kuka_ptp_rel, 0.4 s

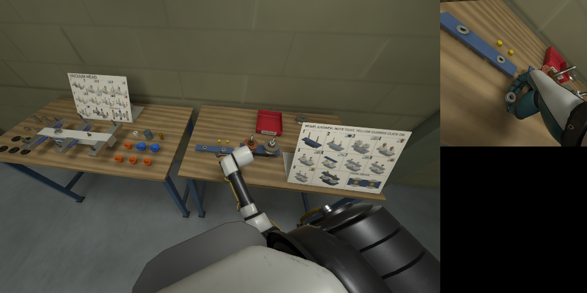R joints 3 1 100 -17 -70 30, 453 -286 14, -1 0 -100, 88 -48 -1, 26, tips 16 28 123, 23 69 125, 6 69 125, -10 40 63, -21 39 57. Torso joints 443. Base. Head -22 50. Camera 63 -32 692, 60 -24 -77, -37 -93 0

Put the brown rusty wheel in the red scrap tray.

PTP_REL {A1 0.51, A2 0.12, A3 3.43, A4 0.33, A5 -3.38, A6 -1.05}
GRIP(38.6)
SET_thumb({thumb_x -0.2, thumb_y -4.1, thumb_z 0.6})
SET_index({index_x 0.0, index_y 1.9, index_z -0.1})
SET_middle({middle_x 0.0, middle_y 2.2, middle_z 0.2})
SET_ring({ring_x 0.0, ring_y -0.1, ring_z 2.7})
SET_little({little_x -0.2, little_y 0.0, little_z 1.2})
